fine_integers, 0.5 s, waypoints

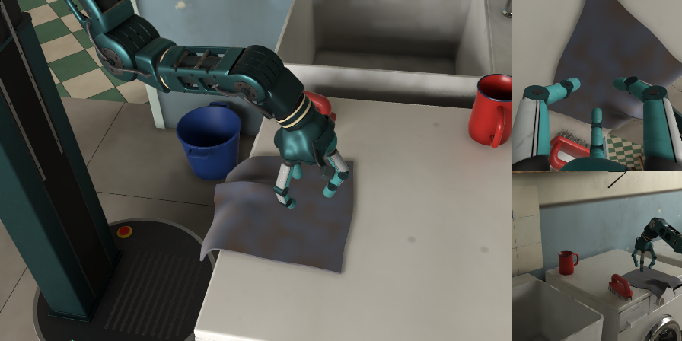R 549 -151 60, -1 0 -100, -100 0 1, 60, tips 0 -38 153, 33 19 152, -33 19 152. Camera 672 -850 807, -20 68 -70, 97 22 -7
54915,-15111,5993,22243,-22173,-101,5994,0,-3827,15268,3323,1919,15237,-3306,1909,15215

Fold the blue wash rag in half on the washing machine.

56726,-15081,1656,22259,-22172,-25,6024,0,-3848,15273,3342,1956,15244,-3367,1871,15222
